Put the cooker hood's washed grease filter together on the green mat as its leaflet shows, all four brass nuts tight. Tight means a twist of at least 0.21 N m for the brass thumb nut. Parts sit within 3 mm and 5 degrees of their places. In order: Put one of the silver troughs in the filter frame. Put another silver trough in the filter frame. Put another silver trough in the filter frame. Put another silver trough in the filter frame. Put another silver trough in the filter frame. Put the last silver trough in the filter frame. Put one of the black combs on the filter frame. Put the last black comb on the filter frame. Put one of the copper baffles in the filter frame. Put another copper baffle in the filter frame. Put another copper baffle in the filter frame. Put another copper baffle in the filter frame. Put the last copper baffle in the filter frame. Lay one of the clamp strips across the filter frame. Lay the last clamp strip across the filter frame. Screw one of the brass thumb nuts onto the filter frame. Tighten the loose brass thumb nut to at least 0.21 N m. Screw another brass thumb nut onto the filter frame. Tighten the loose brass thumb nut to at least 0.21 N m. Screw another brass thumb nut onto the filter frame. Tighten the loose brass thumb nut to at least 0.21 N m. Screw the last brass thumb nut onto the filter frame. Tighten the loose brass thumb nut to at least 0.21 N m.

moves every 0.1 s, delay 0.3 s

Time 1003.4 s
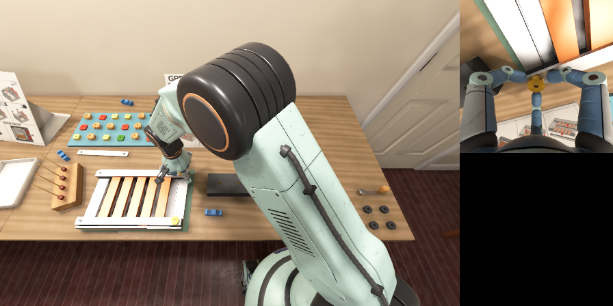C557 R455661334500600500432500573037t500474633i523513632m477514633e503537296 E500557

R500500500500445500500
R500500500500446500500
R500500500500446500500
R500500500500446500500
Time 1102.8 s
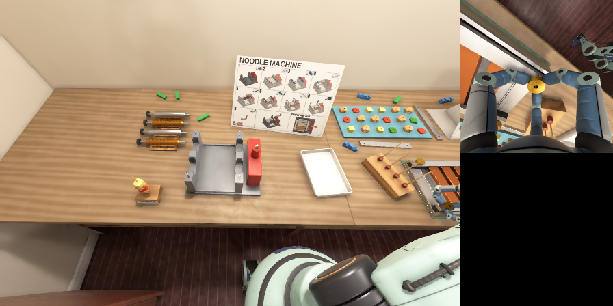C557 R686662309500600500400500492026t500479633i518510632m482511632e624544282 E500557

R500499500500552500500t500518488i476487479m522486479
R500498500500553500500t500517489i478488481m520486481
R500498500500554500500t500515490i480488483m519486483
R500498500500554500500t500514491i481489485m517487485
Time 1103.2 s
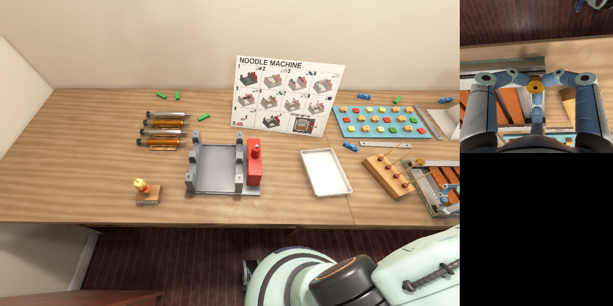C557 R685662308500600500422500563019t500481630i515508630m486510630e624544281 E500557

R500498500500553500500t500513492i483490487m516488487
R500499499500553500500t500512492i484491488m514489488
R499499499500553500500t500511493i485491489m513489489
R499499499500553500500t500510494i487492490m512490490
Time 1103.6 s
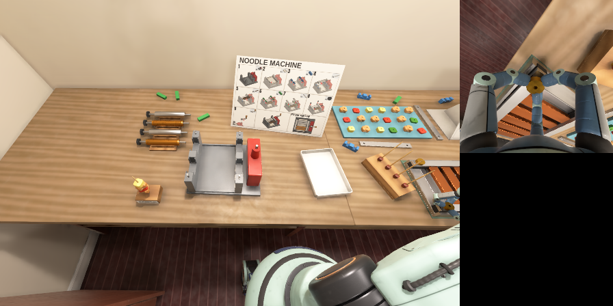C557 R685662309500600500491500600020t500481631i515508630m486510630e624544282 E500557

R499499499500554500500t500509494
R499499499500549500500i488492491m512490491
R499499499500531500500
R498499500500511500500
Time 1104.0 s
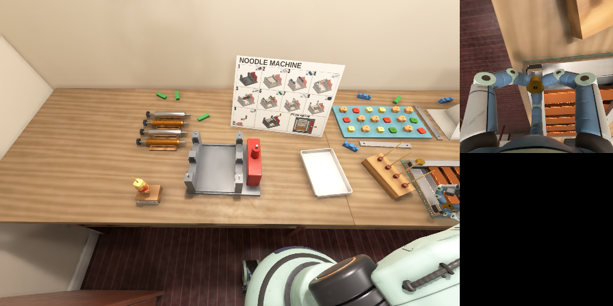C557 R686662308500600500565500576020t500481631i515509631m485510630e624544282 E500557

hold
hold
R498499499500495500500t500507496i491494494m509492493
R498499499500489500500t500502499i497498498m503497498
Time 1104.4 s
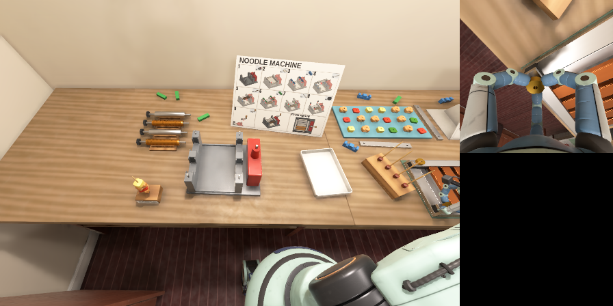C557 R686662309500600500589500546020t500481631i515508631m485510631e624544282 E500557

R498499500500473500500t500499500i501500500m500501500
R498499500500456500500t500497500i502501500m498502500
R499500499500447500500t500495500i504501500m497502500
R499500500500447500500t500494500i506503500m495503500
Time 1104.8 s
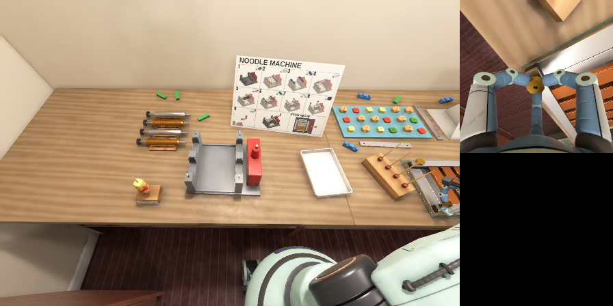C557 R686662308500600500583500556022t500480631i516510631m484510631e624544282 E500557

R500500500500448500500t500496501m494502501
R500500500500448500500i503502501m496501501
R500500500500447500500t500500501
R500500500500449500500i501500501
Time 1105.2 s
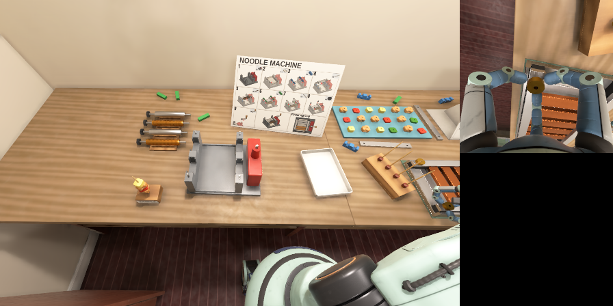C557 R685662309500600500521500598033t500474631i520512631m480513632e624544282 E500557

R500500500500449500500
R500500500500448500500
R500500500500448500500
R500500500500447500500
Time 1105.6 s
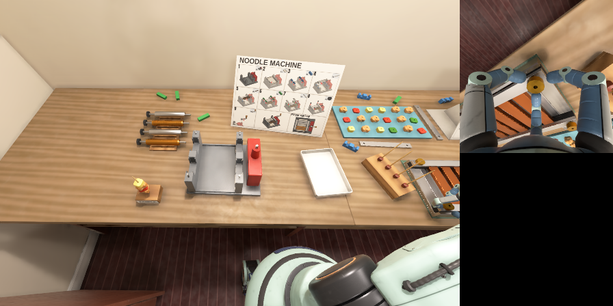C557 R685662308500600500454500589037t500474632i523513632m477513632e624544282 E500557

R500500500500449500500
R500500500500452500500
R500500500500470500500
hold
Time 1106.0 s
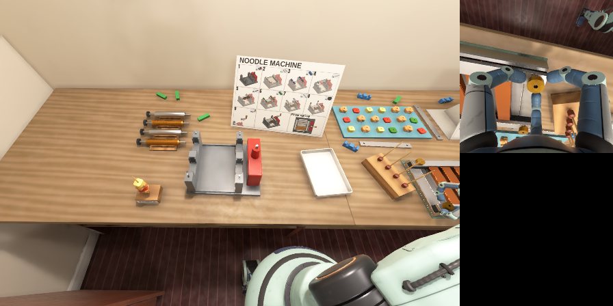C557 R685662308500600500402500520037t500474632i523513633m477513632e624544282 E500557

R500500500500498500500
hold
hold
Rt500505500i496498500m504498500
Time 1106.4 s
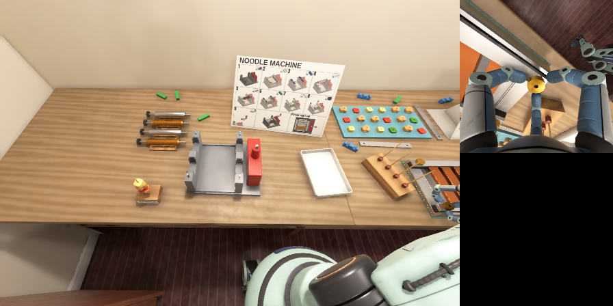C557 R685662308500600500401500484037t500474632i523513633m477513632e624544282 E500557

hold
Rt500504500i495498500m504498500
Rt500503500i496498500m504498500
Rt500499500i496498500m504498500
Rt500504497i492495495m507496495
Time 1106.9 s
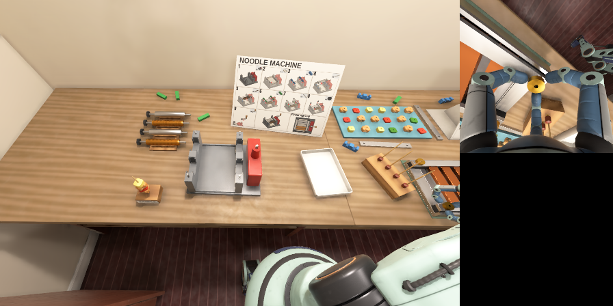C557 R685662308500600500401500484031t500477632i520512633m479512632e624544282 E500557

Rt500508494i487492490m512493491
Rt500509494i487492489
R500499501500504500500t500510494i485492489m513493491
R500498501500523500500t500511493i484491487m514492489
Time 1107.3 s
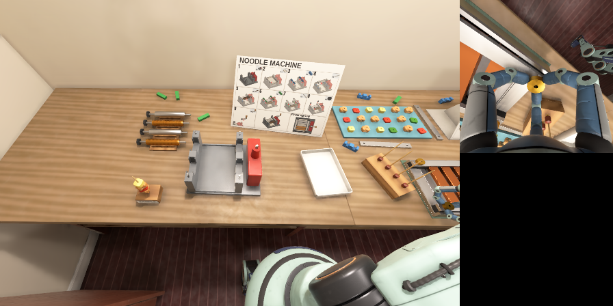C557 R685662308500600500401500484024t500479632i517510633m484510632e624544282 E500557

R500498501500542499500t500513492i482490485m516490487
R500498500500551499500t500514492i480489484m517489486
R500498500500552500500t500515491i479489483m518488485
R500498500500554500500t500514491i480490484m517489486
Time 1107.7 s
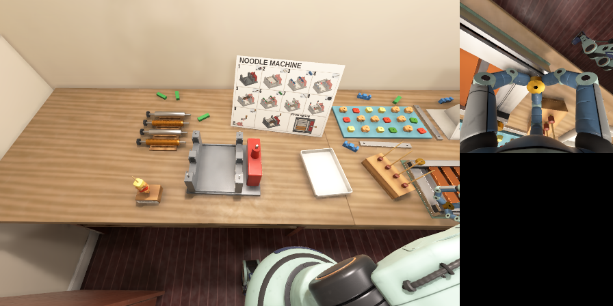C557 R685662308500600500400500498021t500480631i516509631m486509630e624544282 E500557

R500498500500554500500t500513492i481491486m516489488
R500498500500554500500t500512493i482491487m515490489
R500498500500554500500t500511493i483491487m514490489
R500498500500553500500i484491488
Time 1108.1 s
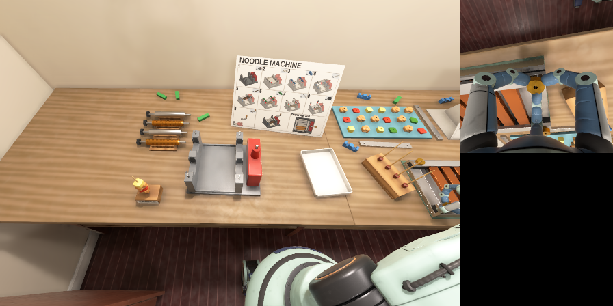C557 R685662308501600500428500569020t500481631i516508631m485509630e623544282 E500557

R500498500500554500500t500510494i485492489m513491490
R499498499500554500500m512491490
R499498499500554500500t500509494i485493489m512492491
R499498499500554500500i486493490
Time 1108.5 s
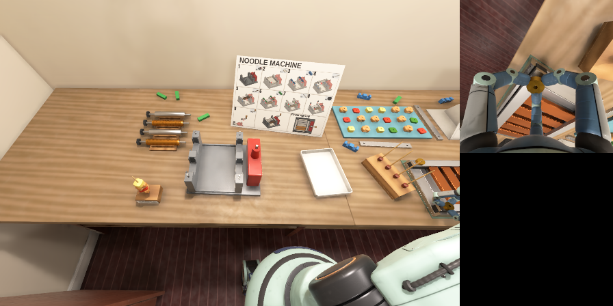C557 R686662309501600500500500600021t500481631i516509631m485509631e623544282 E500557

R499498499501550500500
R499498500501531500500
hold
hold
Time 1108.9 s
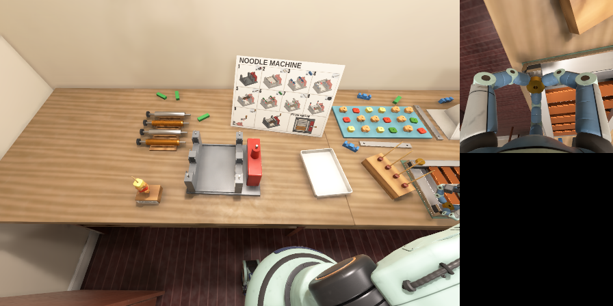C557 R686662308500600499573500569021t500481631i516509631m485509631e623544282 E500557

R498498500500500500500
hold
hold
R499498500500495500500t500507496i489494492m509493493
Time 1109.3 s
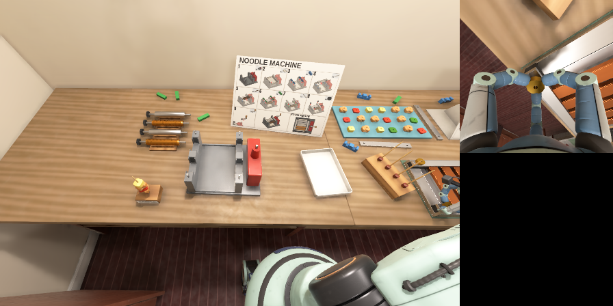C557 R686662309500600500589500546021t500481631i516509631m485509631e624544282 E500557

R499498500500489500500t500502499i496498498m503497498
R498498500500473500500t500499500i501500500m500501500
R499499499500456500500t500497500i503501500m499502500
R499499499500449500500t500495500i505502500m497503500
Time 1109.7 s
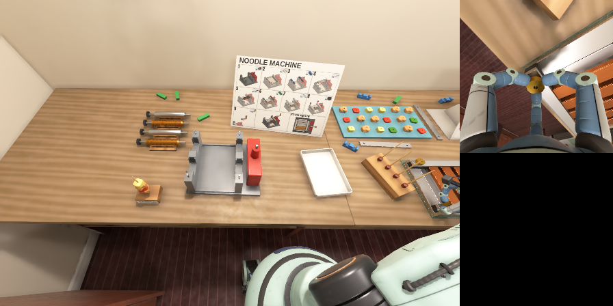C557 R686662309500600500588500548021t500481631i516509631m484509631e624544282 E500557

R500500500500447500500t500494501i506503500m496504500
R500500501500449500500t500496501m495504501
R500500500500448500500t500499501i503502501m497502501
R500500500500447500500
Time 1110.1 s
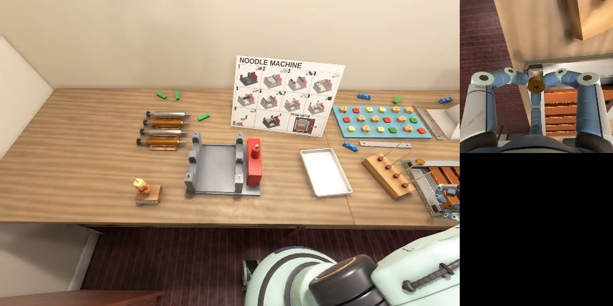C557 R685661308500600500548500588028t500477631i518511632m481510632e624544281 E500557

R500500500500449500500
R500500500500448500500
R500500500500448500500
R500500500500448500500
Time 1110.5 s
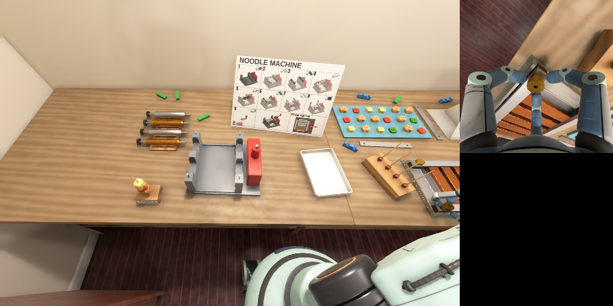C557 R686661308500600500472500596037t500474633i523513632m477514633e624544281 E500557

R500500500500449500500
R500500500500448500500
R500500500500452500500
R500500500500469500500
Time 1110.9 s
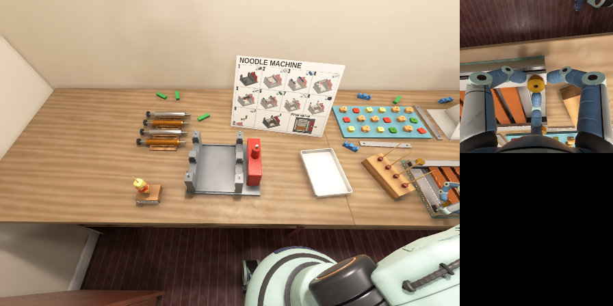C557 R686661308500600500413500548037t500474633i523513633m477514633e624544281 E500557

hold
hold
R500500500500500499500
hold
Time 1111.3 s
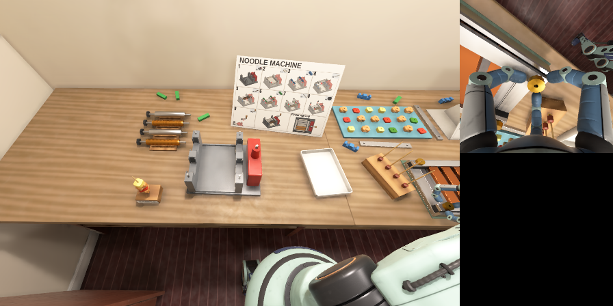C557 R686661308500600500401500486037t500474633i523513633m477514633e624544282 E500557

R499500500500500500500
Rt500506500i496497500m504497500
hold
Rt500505500i496497500m504497500
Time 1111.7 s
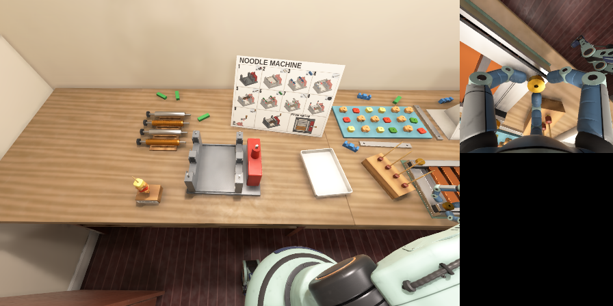C557 R686661308501600500401500484037t500474633i523513633m477514633e624544282 E500557

Rt500499500i495498500m505497500
R500500500t500500498i497499498m503499498
Rt500508494i489494492m511494492
Rt500515490i482490485m517490485
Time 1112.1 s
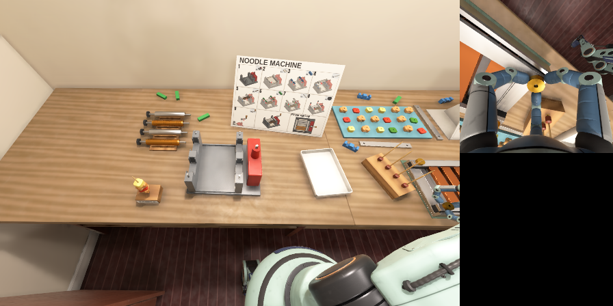C557 R685661308500600500401500484028t500479633i519511633m480511633e623544282 E500557

Rt500512493i485491488m514492489
R500498500500504500500t500512493i483490487m516491488
R500498500500522500500t500511494i484490488m515492490
R500498500500542500500i484491489
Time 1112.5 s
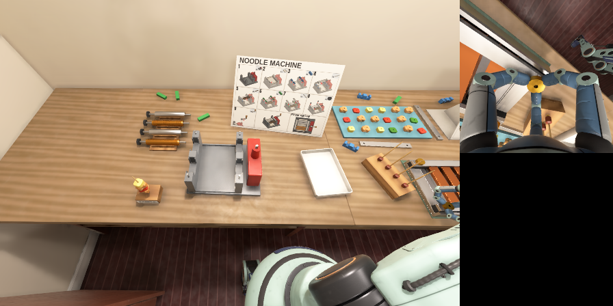C557 R685662308500600500401500485021t500481631i516509631m485509630e624544282 E500557

R500498500500551500500i484491488
R500499500500553500500t500512492i483490487m516492488
R499499500500553500500i482490486
R499499499500553500500
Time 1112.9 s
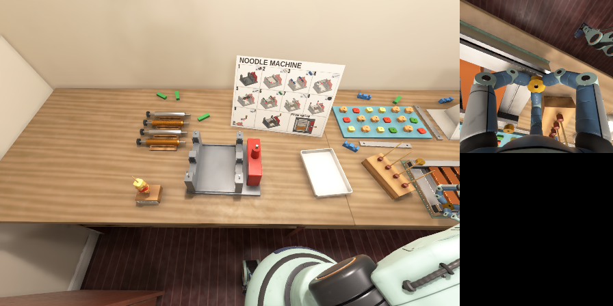C557 R685662308500600500401500517021t500481631i516509631m485508630e624544282 E500557

R499499499500553500500t500512493i483491488m515492489
R499498500500553500500t500511493i484491488m515493489
R499498500500554500500i485491489m515493490
R499499500500553500500t500510494m514494490
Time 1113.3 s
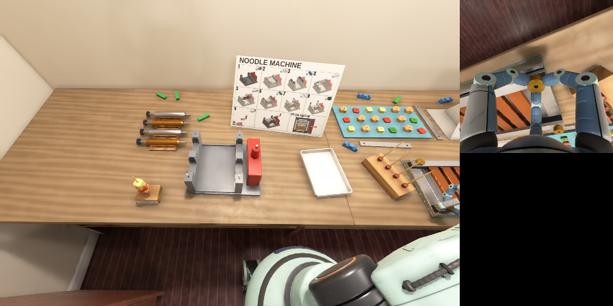C557 R686662309500600500436500576020t500481631i516509631m485508630e624544282 E500557

R498499500500554500500i486491489
R498498500500553500500m514494491
R498499500500554500500
R498499500500549500500
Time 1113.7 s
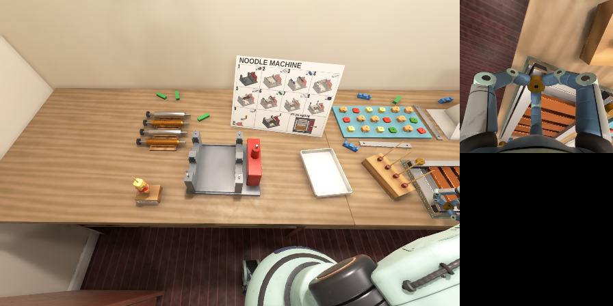C557 R686662308500600500510500599021t500481631i516509631m485508631e624544282 E500557

R498498501500531500500t500509494i486492490
R499499501500511500500
Ri487492490m513494490
Rt500509495m513494491
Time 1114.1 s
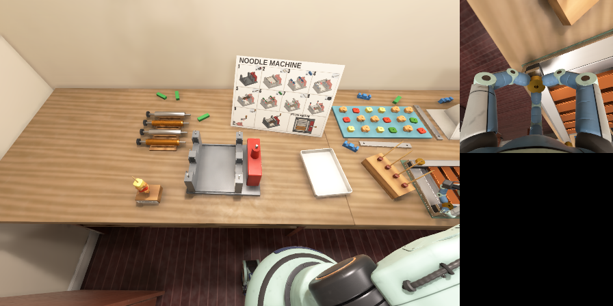C557 R686662308500600500583500555021t500481631i516509631m485509631e624544282 E500557

R499499501500498500500t500507496i490494493m510495493
R499498501500495500500t500502499i496498498m504498498
R499499501500489500500t500499500i501500500m500501500
R499499501500473500500t500497500i503501500m498502500
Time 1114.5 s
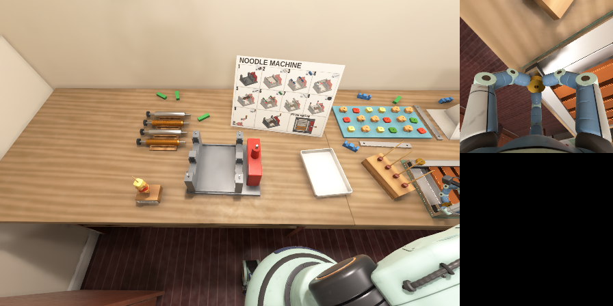C557 R686662308500600500588500547021t500481631i516510631m484509631e624544282 E500557

R499499501500456500500t500495500i504502500m497503500
R499500500500448500500t500494500i506503500m495504500
R499500500500449500500t500496501i505502501
R500500500500448500500i503501501m497502501
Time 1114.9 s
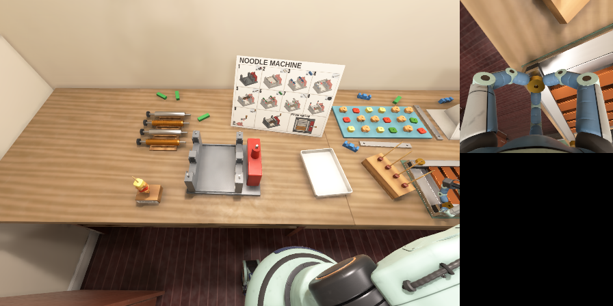C557 R686662308500600500577500563025t500479632i517511632m482510632e624544282 E500557

R500500500500448500500
R500500500500448500500
R500500500500449500500
R500500500500448500500
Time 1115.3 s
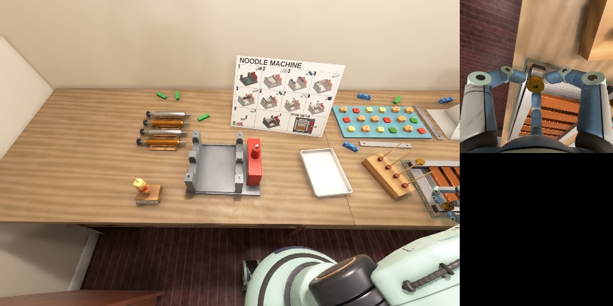C557 R685661308500600500511500599037t500473632i522513632m477513632e624544282 E500557

R500500500500448500500
R500500500500449500500
R500500500500448500500
R500500500500448500500
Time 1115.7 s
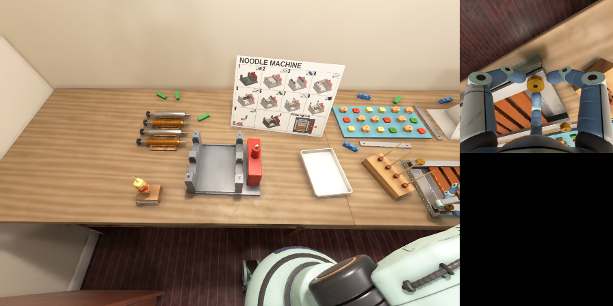C557 R685661308500600500445500584037t500473632i523513632m477514633e624544282 E500557

R500500500500453500500
R500500500500470500500
hold
hold
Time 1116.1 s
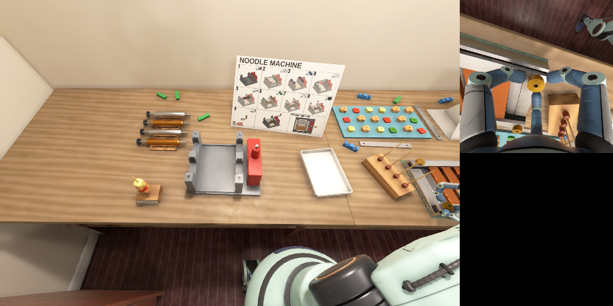C557 R685661308500600500401500511037t500473632i523513632m477514633e624544282 E500557

R500500500500500500500
hold
Rt500506500i496498500m504497500
hold
Rt500505500i496497500m504497500
Rt500503500i496497500m504498500
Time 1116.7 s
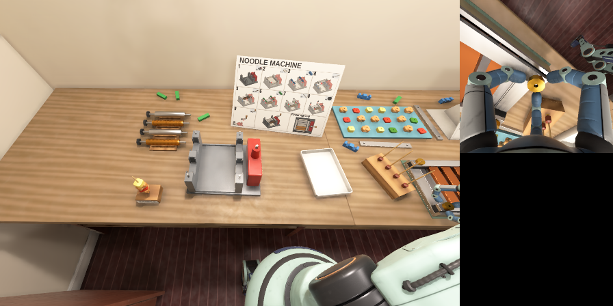C557 R685661308500600500401500484037t500473632i523513632m477514633e624544282 E500557

Rt500498500i499499500m502499500
Rt500505496i491495494m509495494
Rt500512492i484491487m516491487
Rt500514491i481489485m517490486
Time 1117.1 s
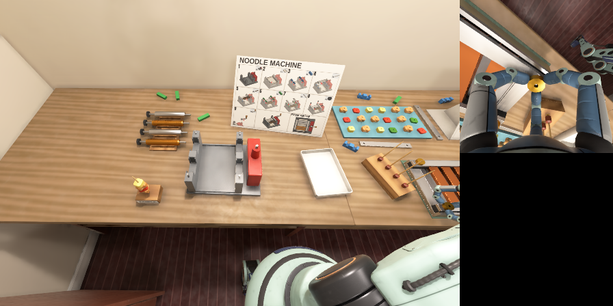C557 R686661308500600500401500484027t500479633i519511633m481511633e624544282 E500557

R500499500500504500500t500512493i484490488m515491489
R500499500500522500500t500510494i485490489
R500499500500542499500i486491490m513492490
R500499500500551500500
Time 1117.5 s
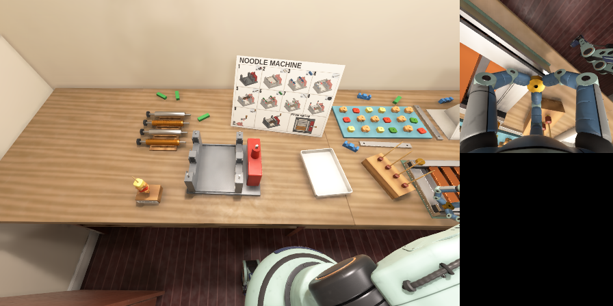C557 R685662308500600500401500484020t500481631i515510631m485509630e624544282 E500557

R500499500500552500500t500511493i485491488m514491489
R500499500500554500500t500512492i484490487m515490488
R500499500500553500500i483490487
R500499500500554500500i484490488
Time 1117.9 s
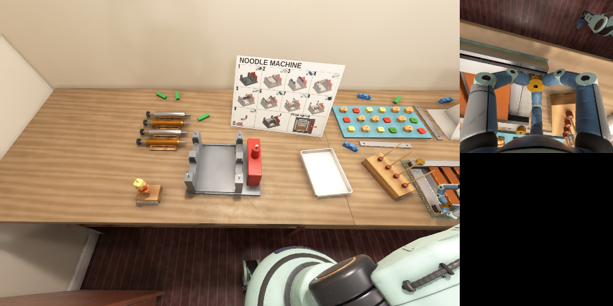C557 R685662308501600500404501527020t500481631i515509631m486509630e624544282 E500557

R499499500500552500500t500511493m514490489
R499499499500553500500
R499499499500553500500i486491489
R499499499500554500500
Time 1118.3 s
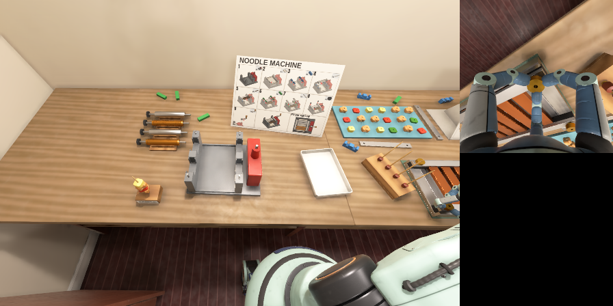C557 R686662309500600500461500592020t500481631i515509631m486509630e624544282 E500557

R499499499500554500500i486491490m513491490
R499499500500553500500t500510494
R498499500500550500500
R498499500500531500500i487491490
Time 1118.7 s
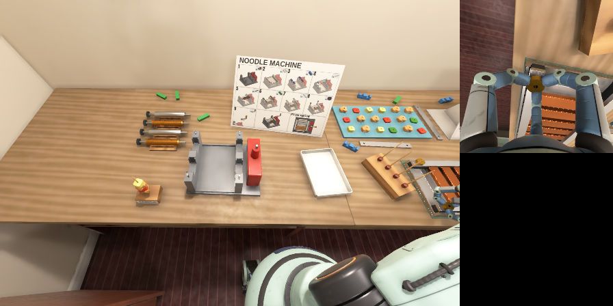C557 R686662308500600500539500592020t500481631i515509631m485509630e624544282 E500557

R498499500500512500500
hold
Rm512491491
R498499500500498500500t500507495i490493493m509493493
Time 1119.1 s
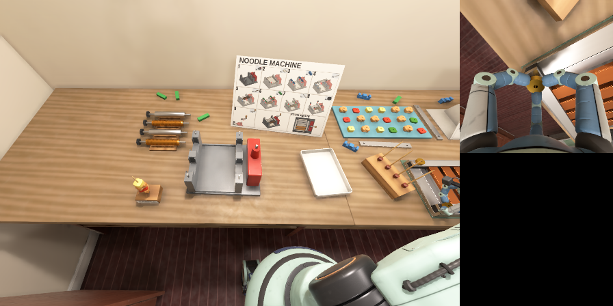C557 R686662308500600500587500549020t500481631i515510631m485509631e624544282 E500557

R498499500500495500500t500502499i496497498m504497498
R498499500500489500500t500499500i501500500m500501500
R498499500500473500500t500497500i503501500m498502500
R499499500500456500500t500495500i504501500m497502500
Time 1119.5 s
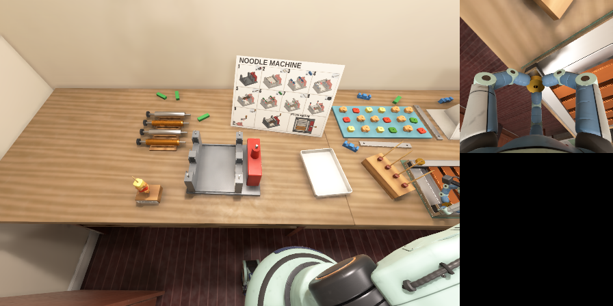C557 R686662308500600500588500547021t500481631i515510631m485509631e624544282 E500557

R499500500500448500500t500494500i506502500m495503500
R500500500500448500500t500496501i505502501m495503501
R500500500500448500500
R500500500500448500500m499501501
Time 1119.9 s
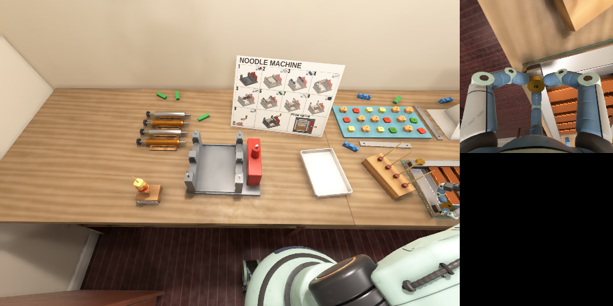C557 R686661308500600500571500570026t500478631i517511632m482511632e624544282 E500557

R500500500500448500500
R500500500500447500500
R500500500500448500500
R500500500500449500500
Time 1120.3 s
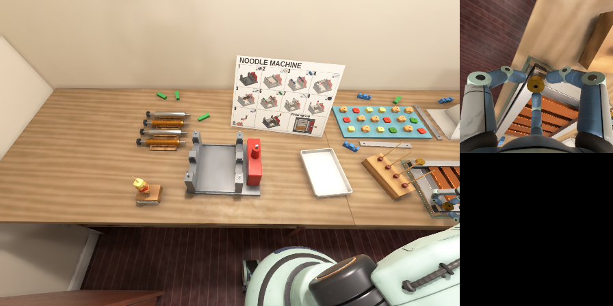C557 R685661308500600500492500600037t500473632i522513632m477514632e624544282 E500557

R500500500500448500500
R500500500500449500500
R500500500500448500500
R500500500500452500500
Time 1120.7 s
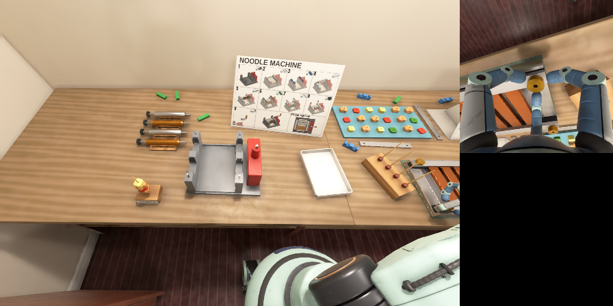C557 R685661308500600500423500564037t500473632i523513632m477514633e624544282 E500557

R500500500500470500500
R500500500500490500500
hold
hold
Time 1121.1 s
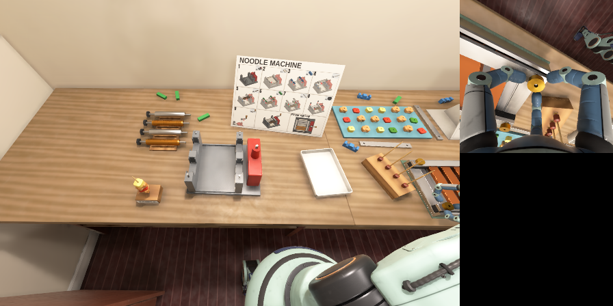C557 R685661308500600500400500493037t500473632i523513632m477514633e624544282 E500557

Rt500506500i496498500m504497500
hold
Ri496498500m504497500
Rt500503500i496498500m504497500
Rt500500499i498498499m503498498
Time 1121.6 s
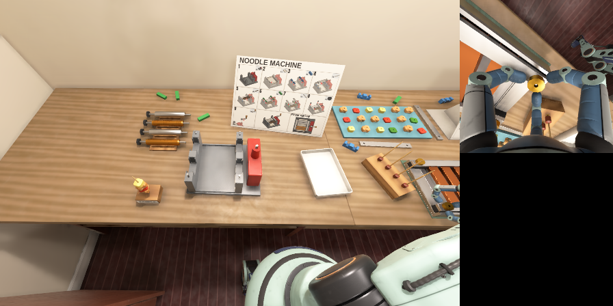C557 R686661308500600500401500484035t500475632i522513632m478513633e624544282 E500557

Rt500507495i489493492m511494492
Rt500515490i480488483m520489483
Rt500519487i476486478m524487478
R500499500500512500500t500517488i477487480m522488480
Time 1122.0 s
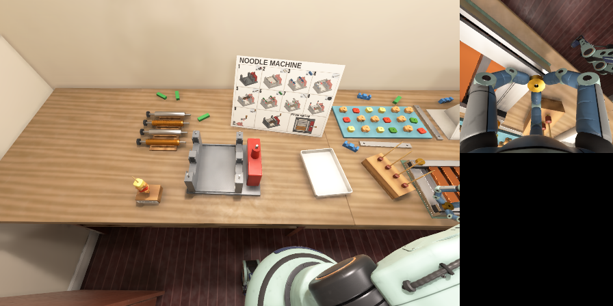C557 R686661308500600500401500484025t500479632i518510632m483510633e624544282 E500557

R500499500500533500500t500515490i478488482m521489483
R500498500500548500500t500514491i480488484m519490485
R499498500500553500500t500512492i481489485m518491486
R499499500500554500500t500511493i483490487m516492488
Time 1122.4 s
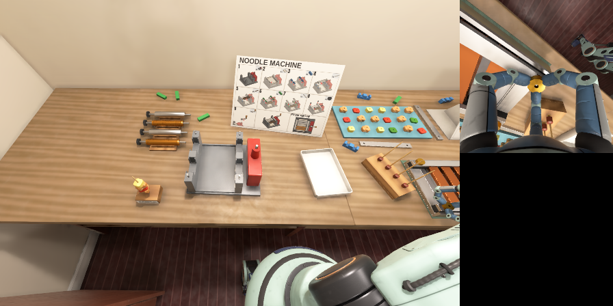C557 R685662308500600500400500491020t500481630i516509630m485508630e624544282 E500557

R499499499500554500500t500510493i484491488m515493489
R499499499500554500500t500510494i485492489m514493490
R499499500500554500500t500509494i486492490m514494491
R499499500500554500500
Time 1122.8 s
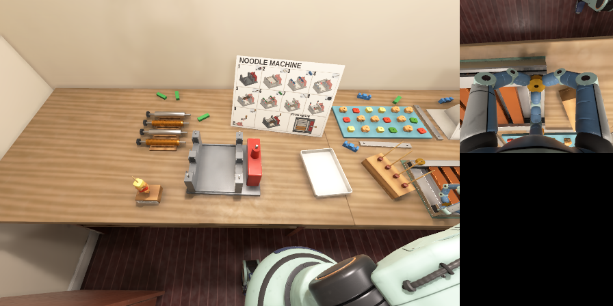C557 R685662309500600500421500561020t500481631i516509630m485508630e623544282 E500557

R499499500500553500500m514494491
R498499500500553500500
R498499500500553500500
R498499500500552500500
